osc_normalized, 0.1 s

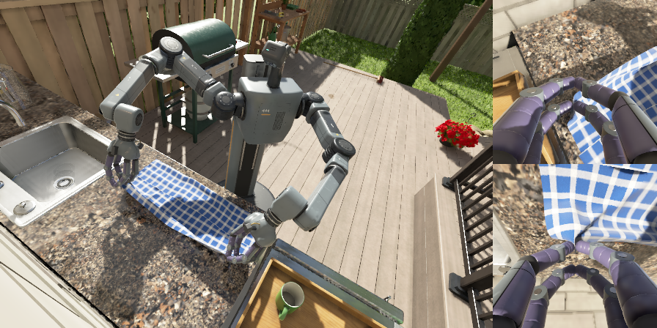R 316 -691 104, 38 -28 -88, 60 80 1, 0, tips 22 -9 177, 22 11 177, -22 8 177, -22 -6 177. L 700 -305 107, 16 -60 -79, -97 -26 1, 0, tips 22 6 177, 22 -7 178, -22 -12 176, -22 6 177. Camera 1010 -460 864, -66 28 -69, 26 96 14

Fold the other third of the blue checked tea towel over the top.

[-0.002, 0.003, 0.003, 0.000, 0.000, 0.000, 0.99, 0.000, 0.000, 0.000, 0.000, 0.000, 0.000, 0.000, 0.000, 0.000, 0.000, 0.000, 0.000, -0.001, 0.003, 0.004, 0.000, 0.000, 0.000, 1.00, 0.000, 0.000, 0.000, 0.000, 0.000, 0.000, 0.000, 0.000, 0.000, 0.000, 0.000, 0.000]
